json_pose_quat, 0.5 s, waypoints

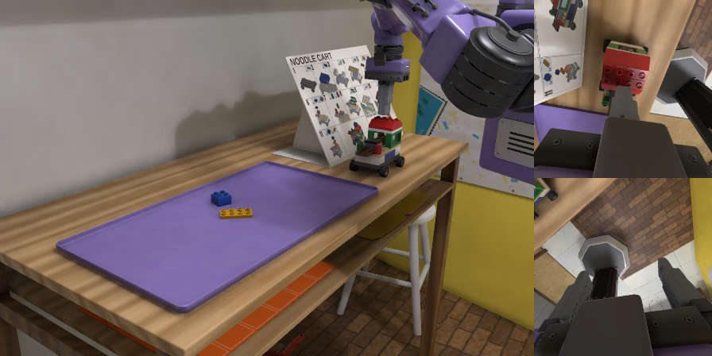R 401 -257 303, 0 0 -100, 0 -100 0, 94. L 558 -18 151, 0 0 -100, -91 -42 0, 0. Camera -408 861 424, 82 -47 -34, -49 -87 0
{"right": {"position": [0.401, -0.257, 0.303], "rotation": [0.001, -1.000, -0.001, -0.001], "gripper": 0.094}, "left": {"position": [0.558, -0.018, 0.151], "rotation": [0.002, 0.842, -0.539, -0.001], "gripper": 0.000}}

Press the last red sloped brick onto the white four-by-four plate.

{"left": {"position": [0.559, -0.018, 0.139], "rotation": [0.001, 0.843, -0.539, -0.001]}}
